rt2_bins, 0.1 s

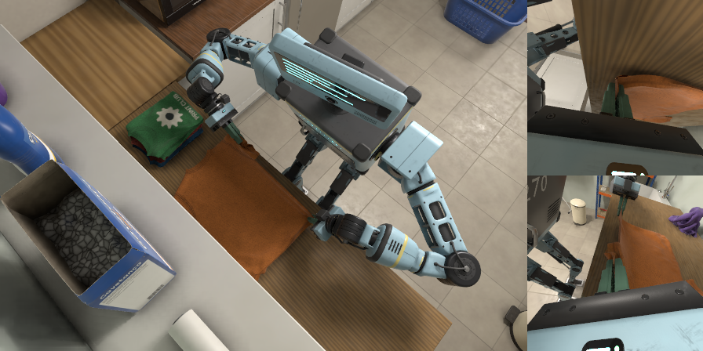R 310 -209 1042, 2 89 -45, 89 19 42, 3. L 322 151 955, 0 -56 -83, 100 1 0, 3. Base. Camera 697 253 2134, -29 -26 -92, -69 72 2

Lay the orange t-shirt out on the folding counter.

0 134 128 127 125 138 123 255 132 128 127 131 128 128 251 128 128 128
